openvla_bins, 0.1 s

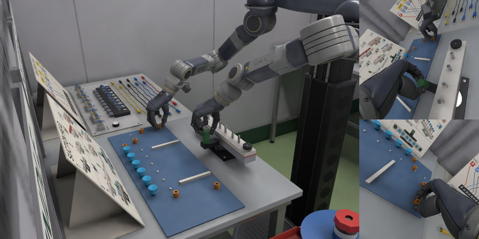R -83 21 1323, 3 89 45, -90 22 -38, 7, tips 15 34 124, 23 57 125, 6 55 124, -10 43 55, -22 42 51. L 89 40 1117, 3 89 45, 96 10 -27, 16, tips 17 -28 124, 24 -59 125, 6 -59 125, -10 -42 56, -22 -41 51. Base. Camera 625, -3 -89 -45

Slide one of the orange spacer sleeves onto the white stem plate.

128 128 128 128 128 128 0 128 128 128 128 128 128 128 128 128 128 128 128 128 128 128 128 128 128 128 128 128 3 128 133 130 129 125 129 128 126 129 128 128 128 128 128 128 128 128 128
